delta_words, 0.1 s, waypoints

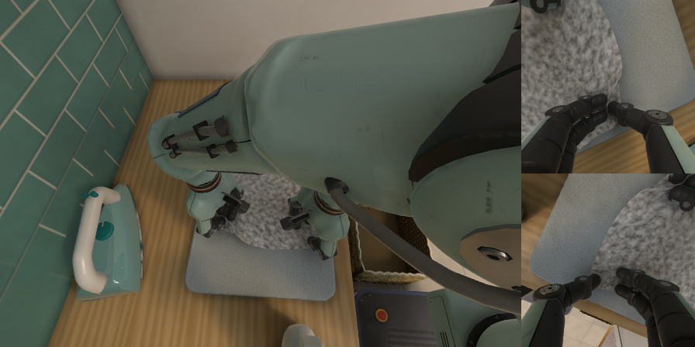R 77 561 185, -10 99 3, -37 -7 93, 23, tips 0 -23 176, 15 22 178, -15 23 178. L -115 563 221, 0 100 0, -48 0 -88, 0, tips 0 11 174, 15 -10 176, -15 -12 177. Camera 604, -4 86 51, 100 5 0

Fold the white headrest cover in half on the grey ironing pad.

R left 1 down 2 away 4 tipaway 0 close 8t500503501i500495500m500494500 L down 1 tipaway 0t500484492i500511495m500513494
